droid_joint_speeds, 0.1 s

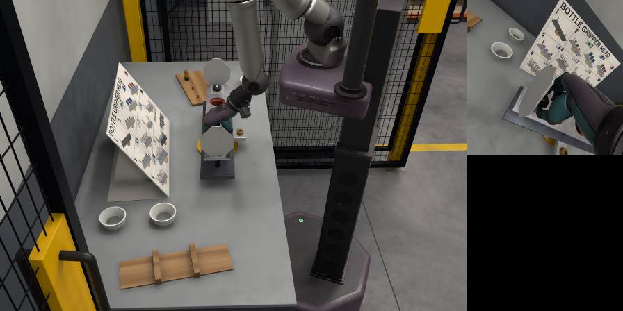R joints -36 51 14 137 33 -48 -9, 307 232 151, 0 0 -100, 94 33 0, 18, tips 14 24 124, 15 69 126, 6 45 70, -10 42 62, -22 41 56. Torso joints 864. Base. Camera -147 1282 1033, 27 -72 -63, -93 -36 0

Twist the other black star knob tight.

[0.00, 0.00, 0.00, 0.00, 0.00, 0.00, 0.00, 0.76, -0.053, 0.000, 0.002, 0.048, -0.001, 0.002, 0.000, 0.000, 0.000, 0.000, 0.000, 0.000, 0.000, 0.000, 0.000, 0.000, 0.000, 0.000, 0.00]
